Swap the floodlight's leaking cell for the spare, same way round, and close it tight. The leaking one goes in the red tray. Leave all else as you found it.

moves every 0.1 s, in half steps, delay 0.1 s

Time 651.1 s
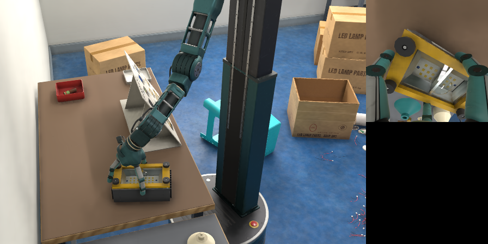C536 R452767526500600500600500504136t500417653i564537654m436537654e501681579

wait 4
R505496501t500504501
R505492501t500506501
R505488501t500508501
R505484501t500508502
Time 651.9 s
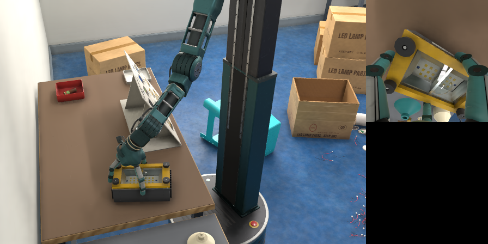C536 R452767526500600500600500504135t500420653i564537654m436537654e501681579

R505480501t500509502
R504476500
R501470497
R499466494
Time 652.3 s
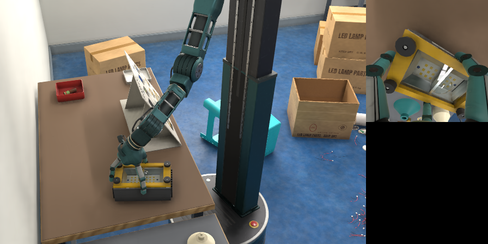C536 R453766527500600500600500503134t500421653i564537654m436537654e502683581

R497472495
R499468498
hold
hold
